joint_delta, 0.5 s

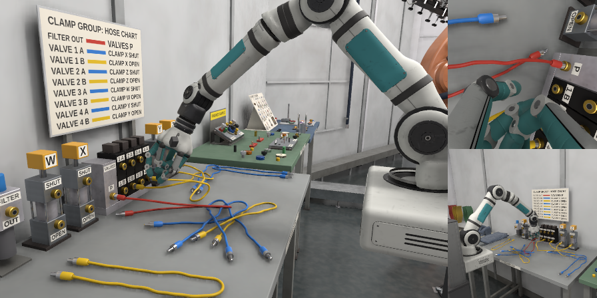R joints 4 33 96 36 36 -2, 711 38 105, 35 32 -88, 85 -51 15, 23, tips 0 -16 146, -20 7 93, 16 21 146, -9 13 146, 12 4 124. Torso joints 670. Base. Camera 159 806 393, 40 -89 -22, -91 -41 1

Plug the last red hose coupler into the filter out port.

R498512508511478498499t500500500i500500501m500500500r500500500l500500500 B500500500
